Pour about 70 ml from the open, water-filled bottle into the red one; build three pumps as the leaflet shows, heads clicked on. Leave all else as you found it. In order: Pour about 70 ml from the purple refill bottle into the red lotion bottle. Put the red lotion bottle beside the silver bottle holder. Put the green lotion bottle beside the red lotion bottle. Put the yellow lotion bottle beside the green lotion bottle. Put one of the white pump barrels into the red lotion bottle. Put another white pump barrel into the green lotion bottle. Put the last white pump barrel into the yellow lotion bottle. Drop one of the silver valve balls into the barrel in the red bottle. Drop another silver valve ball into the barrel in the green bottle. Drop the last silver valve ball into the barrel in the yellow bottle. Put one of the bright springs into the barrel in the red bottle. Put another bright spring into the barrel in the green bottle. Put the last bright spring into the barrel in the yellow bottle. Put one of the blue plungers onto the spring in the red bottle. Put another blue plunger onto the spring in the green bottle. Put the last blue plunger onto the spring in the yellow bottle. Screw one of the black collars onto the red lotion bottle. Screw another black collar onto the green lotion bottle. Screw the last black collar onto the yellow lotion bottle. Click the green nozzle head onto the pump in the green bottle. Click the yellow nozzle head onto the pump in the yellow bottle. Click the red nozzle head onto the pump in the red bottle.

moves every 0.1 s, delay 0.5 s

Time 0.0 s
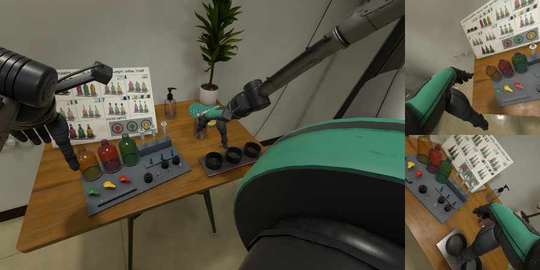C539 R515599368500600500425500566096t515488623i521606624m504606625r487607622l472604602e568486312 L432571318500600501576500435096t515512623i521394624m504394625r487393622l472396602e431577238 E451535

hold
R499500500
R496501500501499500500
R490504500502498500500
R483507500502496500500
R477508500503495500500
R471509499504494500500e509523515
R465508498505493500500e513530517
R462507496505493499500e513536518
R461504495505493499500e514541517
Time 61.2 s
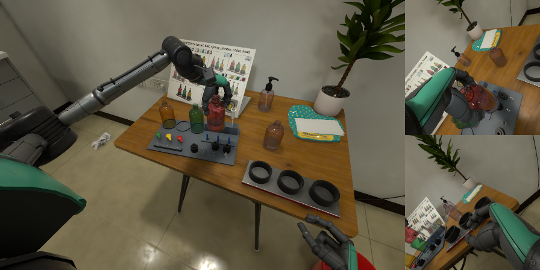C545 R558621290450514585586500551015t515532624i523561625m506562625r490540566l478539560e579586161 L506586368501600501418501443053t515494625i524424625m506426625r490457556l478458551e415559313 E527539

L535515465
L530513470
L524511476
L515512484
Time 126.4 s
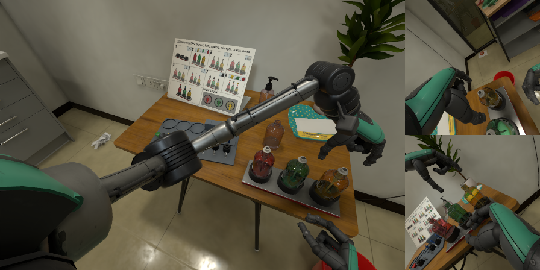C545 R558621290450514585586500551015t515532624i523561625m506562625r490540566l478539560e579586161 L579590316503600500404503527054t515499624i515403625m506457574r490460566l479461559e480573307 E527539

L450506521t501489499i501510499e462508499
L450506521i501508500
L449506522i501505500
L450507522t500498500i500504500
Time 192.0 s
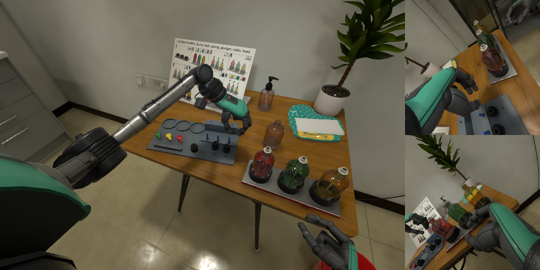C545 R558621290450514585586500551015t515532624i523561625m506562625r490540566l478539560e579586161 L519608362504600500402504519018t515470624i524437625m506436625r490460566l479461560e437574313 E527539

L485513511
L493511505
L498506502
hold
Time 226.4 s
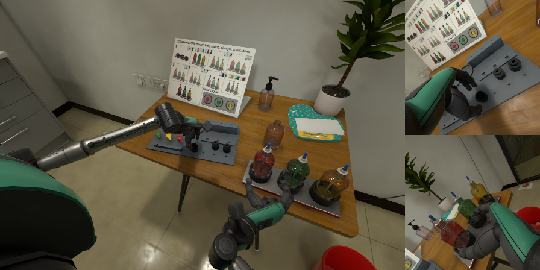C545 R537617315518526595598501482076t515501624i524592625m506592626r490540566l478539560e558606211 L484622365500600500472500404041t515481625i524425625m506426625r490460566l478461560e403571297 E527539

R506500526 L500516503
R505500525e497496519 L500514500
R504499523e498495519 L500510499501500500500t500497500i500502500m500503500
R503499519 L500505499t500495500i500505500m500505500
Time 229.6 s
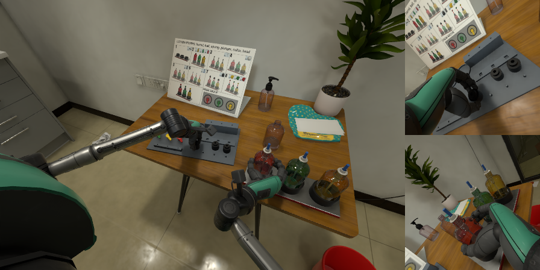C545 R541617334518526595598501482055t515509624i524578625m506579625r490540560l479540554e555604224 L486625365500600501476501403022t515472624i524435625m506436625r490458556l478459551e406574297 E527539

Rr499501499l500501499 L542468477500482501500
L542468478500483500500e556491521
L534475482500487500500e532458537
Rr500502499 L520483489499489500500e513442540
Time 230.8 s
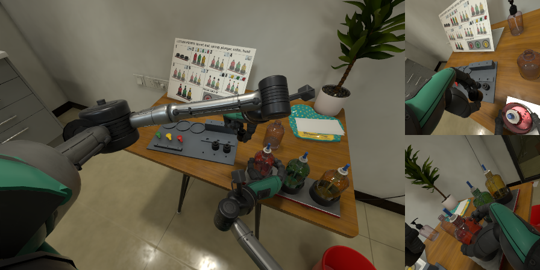C545 R541616334518526595598501482055t515509624i524578625m507579626r490543556l478542551e555604224 L524594344500600501535501406022t515472624i524435625m506436625r490457556l478458551e447561321 E527539

L514506492499495500500e519488495
L507507497e509493497
hold
L500500500500500499500
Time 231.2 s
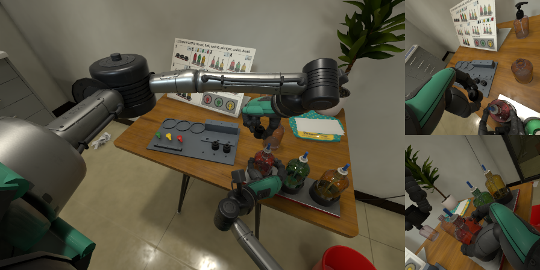C545 R541616334518526595598501482055t515509624i524578625m507579626r490543555l478542550e555604224 L534587339500600501549501413022t515472624i524435625m506436625r490457556l478458551e462540324 E527539

hold
hold
L500502497
L499505494500501501500e501497500
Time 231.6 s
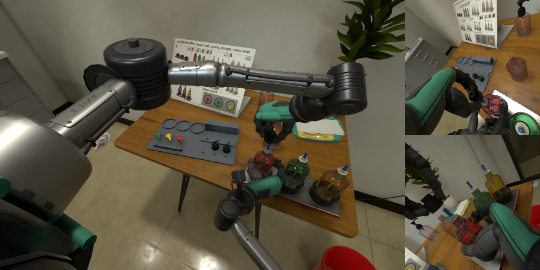C545 R541617334518526595598501482055t515509624i524578625m507579626r490543555l478542550e555604224 L541589335500600500557501418022t515472624i524435625m506436625r490457556l478458551e471534322 E527539

L499508494e504495499
L500509496e503496499
L500510499e503497499
L499511500e501498500
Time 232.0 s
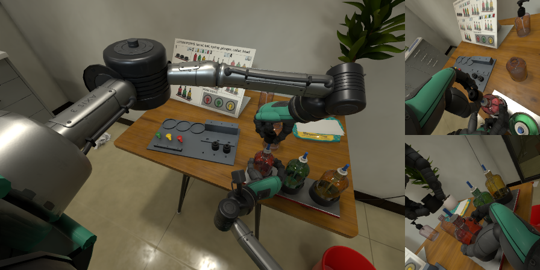C545 R541617334518526595598501482055t515509624i524578625m507579626r490543555l478542550e555604224 L541589335500600500557500418022t515472624i524435625m506436625r490457556l478458551e471534322 E527539

L500510500e503498499
L500510500e503498499
L500509500e503497499
L499510500e504496499
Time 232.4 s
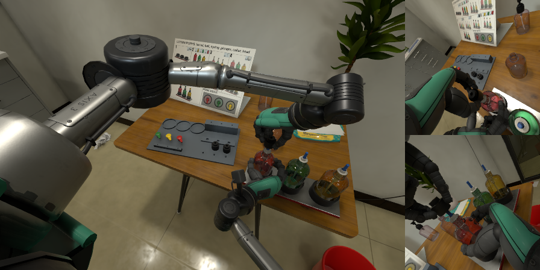C545 R541617334518526595598501482055t515509624i524578625m507579626r490543555l478542550e555604224 L541592333499600501556501417022t515472624i524435625m506436625r490457556l478458551e471533322 E527539

L500506500e503496499
Le500500500
hold
hold
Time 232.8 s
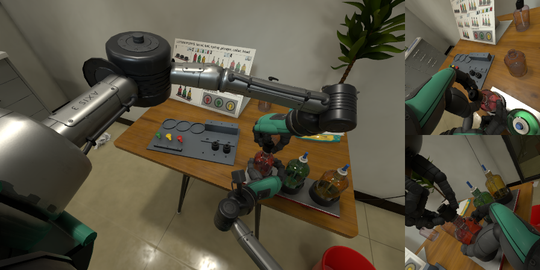C545 R541617334518526595598501482055t515509624i524578625m507579626r490543555l478542550e555604224 L541597333499600501556501417022t515472624i524435625m506436625r490457556l478458551e472532322 E527539

L500503500
L500506500
L500507499
L500505500501501500500
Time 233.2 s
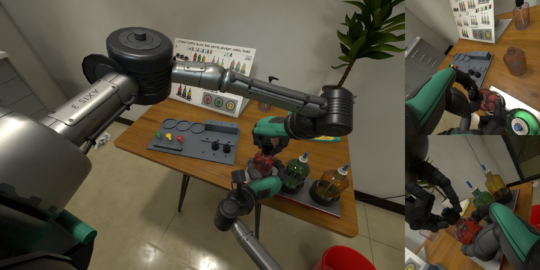C545 R541616334518526595598501482055t515509624i524578625m507579626r490543555l478542550e555604224 L541599333499600500556501417022t515472624i524435625m506436625r490457556l478458551e473531321 E527539

L499503500501510500500
L499501500500521500500
L499501500499536500500e473488507
L499502500499547500500
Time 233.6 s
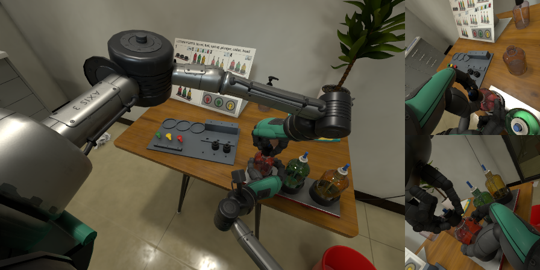C545 R541616334518526595598501482055t515509624i524578625m507579626r490543555l478542550e555604224 L541600333499600500556501417022t515472624i524435625m506436625r490457556l478458551e473532321 E527539

L498502500500552499500e456487507
L498502500500552499500
L498502500499553500500e453493502
L499502500499553500500
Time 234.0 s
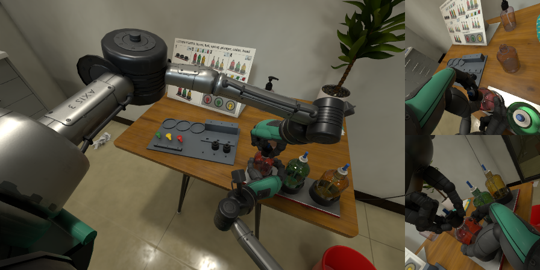C545 R541616334518526595598501482055t515509624i524578625m506579626r490543555l478542550e555604224 L541601333500600501539501408022t515473624i524435625m506436625r490457556l478458551e470532322 E527539

L499501500499552499500e463495497
L499502500499550499500
L499501501500544499500e484490497
Re501502501 L499501501500537498500
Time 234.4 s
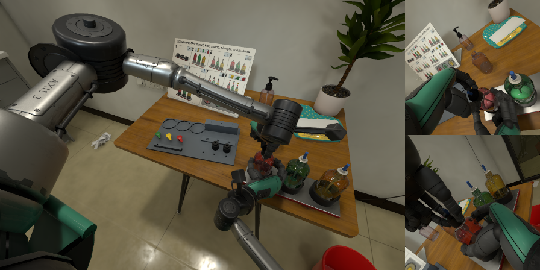C545 R541616334518526595598501482055t515509624i524578625m506579626r490543555l478542550e555604225 L541602334500600501468501405022t515473624i524435625m506436625r490457556l478458551e454527325 E527539

L500501501499533499500
L500501502500532500500e495514501
L500502501500533500500e494533503
L499501501499533499500e497542503
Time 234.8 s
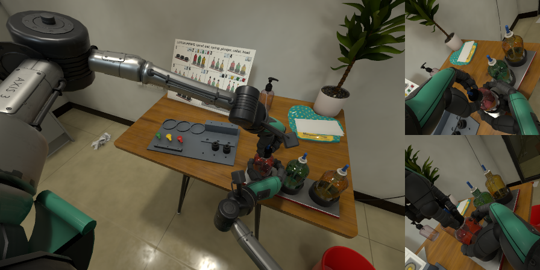C545 R541617334518526595598501482055t515509624i524577625m506579626r490543555l478542550e555604225 L541602334500600500413500451022t515472624i524435625m506436625r490457556l478458551e440525325 E527539

L499502501499538500500
L500502501499545500500
Rt502515500i498494500m500493498 L501501500499551500500
L501501500499553500500
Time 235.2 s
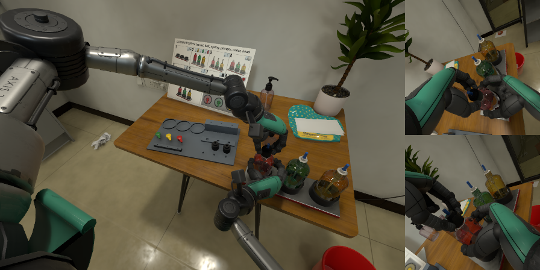C545 R541617334518526595598501482055t515508624i524577625m507579626r490543555l478542550e555604225 L541602334500600501400500491022t516472624i524434625m506436625r490457556l478458551e437524324 E527539

L500501500500553500500e553509497
L500501500500553500500
L500501500500547500500
L500501499500537501500e545496490
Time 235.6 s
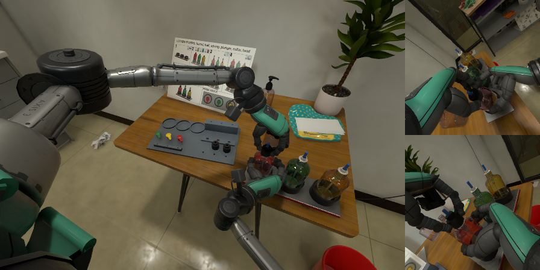C545 R541616334518526595598501482055t515508624i524577625m507578626r490543555l478542550e555604225 L541602334501600500414501551022t516472624i524434625m506436625r490457556l478458551e441538325 E527539

L500500500500524501500
L500500501500512501500
hold
L499500500
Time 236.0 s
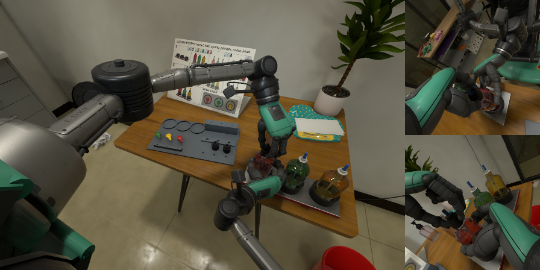C545 R541617334518526595598500482055t515508625i523577626m507578625r490543555l478542550e555604225 L541602334501600499472501596022t516472624i524434625m506436625r490457556l478458551e461543324 E527539

hold
hold
Lt500493499i499504499m500503499
Lt501500500i500501500m500501500
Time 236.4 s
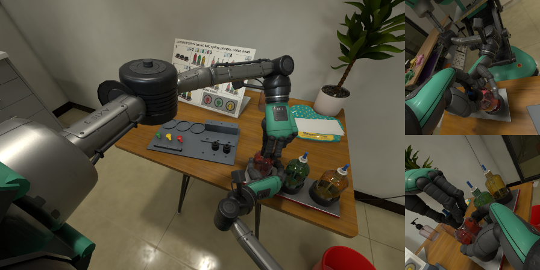C545 R541617334518526595598501482055t516508625i523577626m507578625r490543555l478542550e555604225 L541602334500600498501502600022t515472624i524434625m506436625r490457556l478458551e473542321 E527539

Lt500501500i500499500m500499500
Lt500502500i500498500m500498500
Lt500502500i500498500m500498500
Lt500503500i500497500m500497500
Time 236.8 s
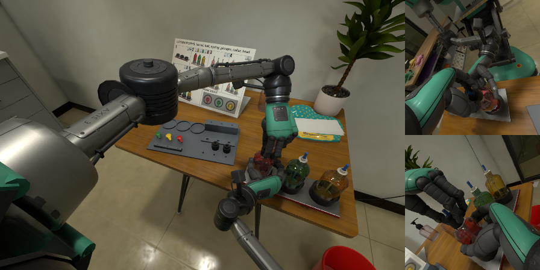C545 R541617334518526595598500482055t515508625i523577626m507578625r490543555l478542550e555604225 L541602334500600498501502600022t515472624i524434625m506436625r490457556l478458551e474542321 E527539

Rt500516499i500494499m499494498 Lt500506500i500493500m500491500r500502504l500501503
Li500495500m500491499r500501503
Lm500495500r500502507l501502506
Lm500500499
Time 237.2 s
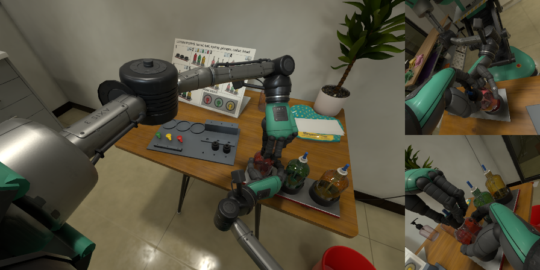C545 R541617334518526595598500482055t515508625i523577626m507578625r490543555l478542550e555604225 L541602334500600498501502600026t515474625i524432626m506434626r490457556l478458551e474542321 E527539

Lm500501500r500500504l500500503
Lm500501500r500500502l500500502
L500500500501494500500r500500502
L500500500500484500500
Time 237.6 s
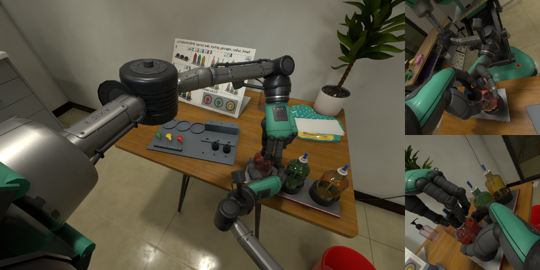C545 R541617334518526595598501482055t515508625i523577626m506579625r490543555l478542550e555604225 L541602334500600498501502600039t515480625i524426626m506425625r490458559l478460554e474542321 E527539

L499500500500471500500l501500501e468499510
L499500500500459500500r500500501
L498500501500451500500e444496509
L498499500500448499500
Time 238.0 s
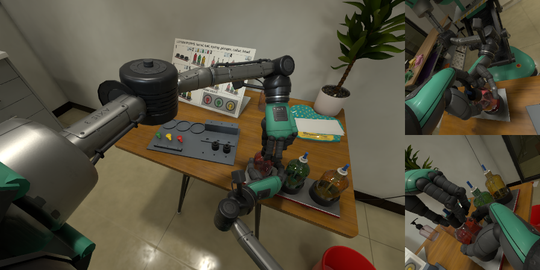C545 R541617334518526595598501482055t515509625i523577626m506579625r490543555l478542550e555604225 L541602334500600498501502600039t515480625i524426626m506426625r490459564l478460558e474542321 E527539

L499499500500447499500e447488501
L499499499500447499500
L499499499500451499500e467474497
L500499498500458499500
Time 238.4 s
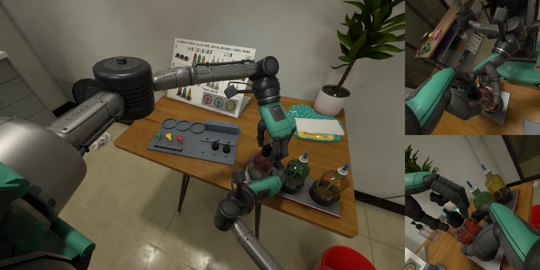C545 R541616334518526595598501482055t515509625i523577626m506579625r490543555l478542550e555604224 L541603334500600500456500590039t515480625i524426626m506426625r490459566l479461559e462542324 E527539

L500499499500464499500
L500500498499467499500
L499500498499467500500e500488499
L500500498500467500500
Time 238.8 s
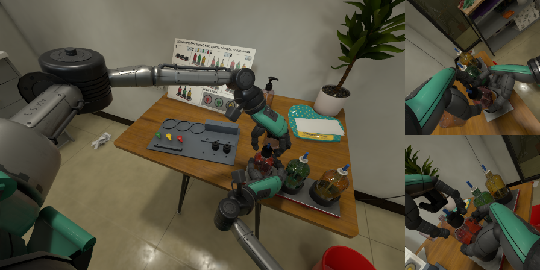C545 R541617334518526595598501482055t515509625i523577626m506579625r490543555l478542550e555604225 L540603334500600500407500536039t515480625i524426626m506426625r490459566l479461559e441537325 E527539

L500500499500465501500
Rt499515499 L501498500500459501500
L500500499501453501500
L501500499501449500500e533505503
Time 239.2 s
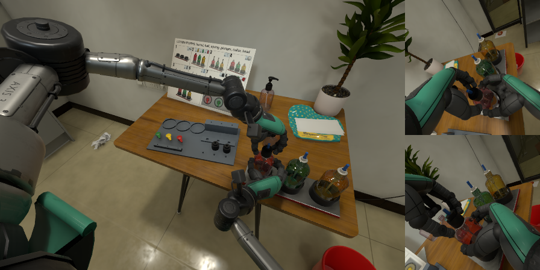C545 R541616334518526595598501482055t515509625i523577626m506579625r490543555l478542550e555604225 L540603334501600500401501485039t515480625i524426626m506426625r490459566l479461559e436527324 E527539

L501500500501447501500
L501500500501447501500
L501500499501447502500e549509497
L501499499500447501500
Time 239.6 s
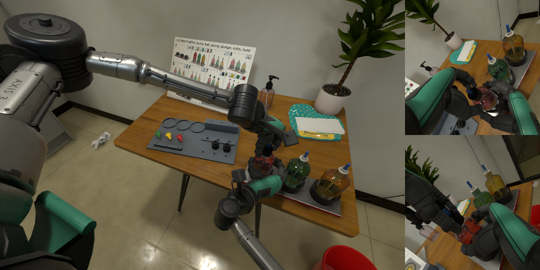C545 R541616333518526595598501482055t515509625i523578626m506579625r490543555l478542550e555604224 L540602333501600500423500436039t515480625i524426626m506426625r490459566l479461559e438525324 E527539

L501500499500449501500t500496500i499504500m500503500e545511491
L500500498500458502500t500494500i499506500m500505500
L500500498500470502500i500506500m500505500
L500501498499484501500t500495500i500506500m500505500
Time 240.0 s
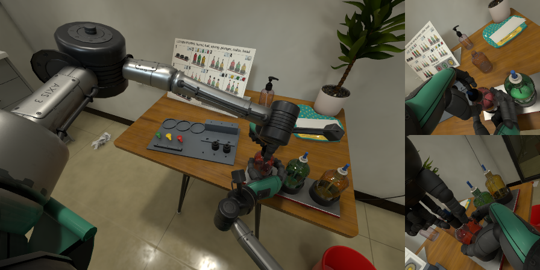C545 R541616334518526595598501482055t514509625i523578626m506579625r490543555l478542550e555604225 L540602334502600501486501401039t515480625i524426626m506426625r490459566l479461559e453529325 E527539

Lt500495500i500506500m500505500
Lt500499500i500506500m500505500
Li500501499m500505500
Lt500497499i500504499m500501500
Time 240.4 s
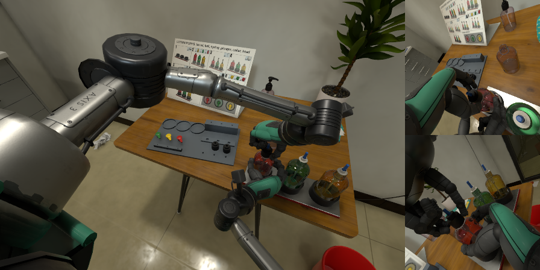C545 R541617334518526595598501482055t514509625i523578626m506579625r490543555l478542550e555604225 L541602333500600502549501413031t515476625i523430626m506430625r490459566l479461559e470533323 E527539

L500500500500503500500t500491498i499505499m500501499r500500499l500500499
L499500500500511500500t501486497i499508498m500503498r500500497l500500497
L499500500500523500500t501488497i499507498
L499500500500537500500r500500497l501499497e471487508
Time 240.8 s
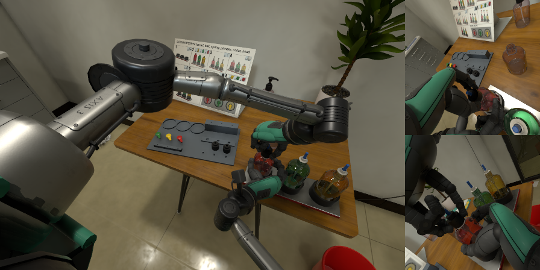C545 R541617334518526595598501482055t515509625i523578626m506579625r490543555l478542550e555604225 L541602333500600501557501418025t515475625i524435626m506435626r490459566l479461559e473535321 E527539

L499500500500547500500m500504499r500500497l501499498
L498500500499551500500t501488497i498508498l501499498e456487507
L498500501499552499500t501486497i498509498m500505498r500500497l500500498
L499500501499553499500l500500498e451493502
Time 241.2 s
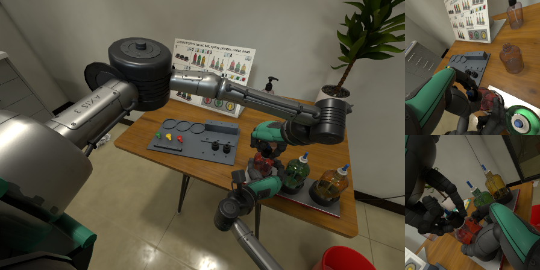C545 R541617334517526595598501482055t515509625i523578626m506579625r490543555l478542550e555604225 L541603333500600501548501412022t515473625i524435626m506435625r490459564l479461558e472535322 E527539

L499500500500553499500t500486496r500499497l500500498
L499500500500551499500r500499497l500499498e463494497
L499500501499549499500i499510497
L499500501499543499500e485486496
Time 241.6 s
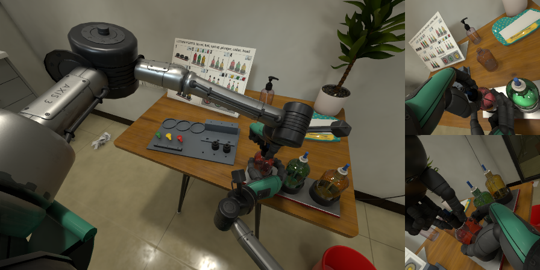C545 R541616334517526595598501482055t515509625i523577626m506579625r490543555l478542550e555604225 L540602333500600501484501401022t516473624i524435626m506436625r490459561l479460555e458530325 E527539

L500500502499536499500r500499499l500499499
L500499502500532499500
L500500502500531499500
L500499502500532499500e495528502
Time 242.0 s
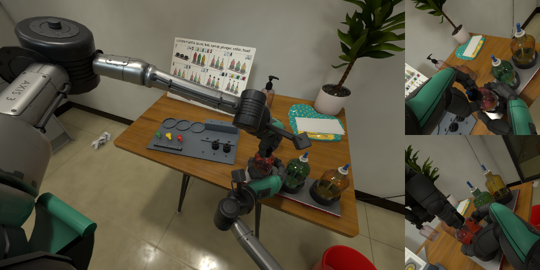C545 R541616334518526595598501482054t514509625i523577625m506579625r490543555l478542550e555604224 L540602333500600501421501438022t516472624i524434626m507435625r490459557l478459552e441527325 E527539

L500499501499533500500e498541502
L500500501499537500500
L500500501499545500500
L501500501499551500500
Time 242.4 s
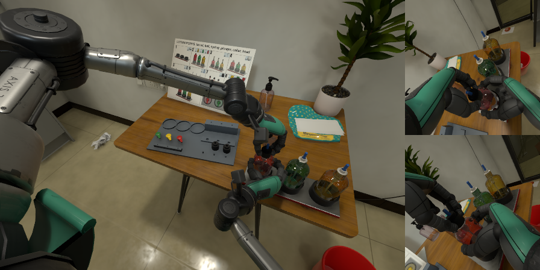C545 R541616334518526595598501482054t514509625i524577625m506579625r490543555l478542550e555604225 L540603334500600501401501486022t516472624i525435626m507435625r490458556l478458551e437524324 E527539

L501500501499553500500
L501499500500553500500
L501499500500553500500e558501493
L501499499500547501500
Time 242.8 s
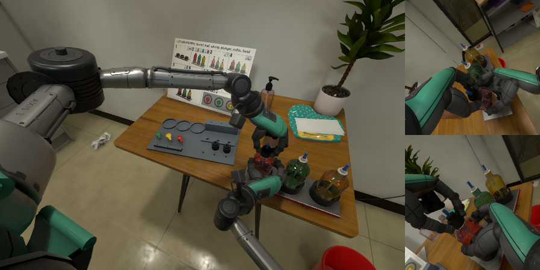C545 R541616334518526595598501482055t514509625i524577625m506579625r490543555l478542550e555604225 L541603334501600500406501535022t516472624i525435626m507435625r490458556l478458551e438537325 E527539

L501499500500537501500e545494490
L500499500500524501500
hold
hold
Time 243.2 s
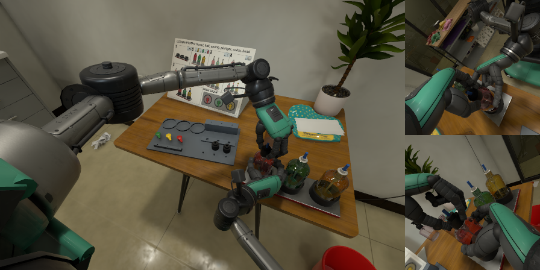C545 R541616334518526595598501482055t514508625i524577625m506579625r490543555l478542550e555604225 L541603334501600500456501590022t516472624i525435626m507435625r490458556l478458551e455544325 E527539

L500499500500500500500
hold
Rt501515498m500494499
Lt501494499i499505499m500503499
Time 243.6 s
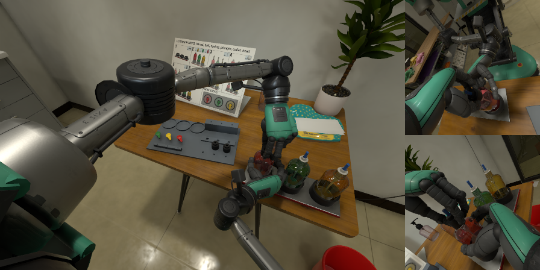C545 R541616334518526595598501482055t515508625i523577625m506579625r490543555l478542550e554604225 L541603334500600499500501600022t515472624i525435626m507435625r490458556l478458551e472542321 E527539

L500498500t500499500i500501500m500501500
Lt500501500i500499500m500499500
Lt500501500i500499500m500498500
Lt500502500i500498500m500498500
